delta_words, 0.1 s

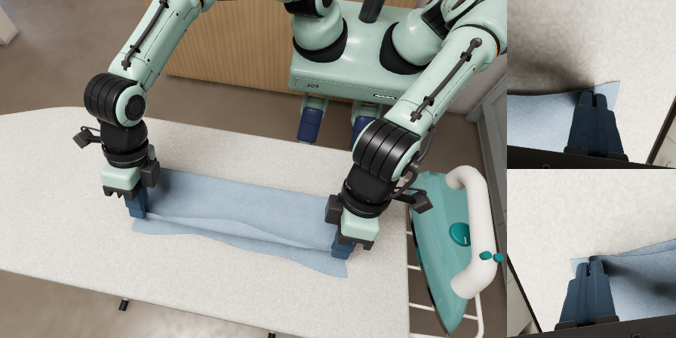R -210 560 228, -8 93 -36, 19 37 91, 2. L 156 560 154, -7 95 -32, -20 -32 -93, 2. Camera 1467, 0 87 49, 100 -1 0

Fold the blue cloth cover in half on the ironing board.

R right 0 tipaway 0 close 2 L right 0 close 2
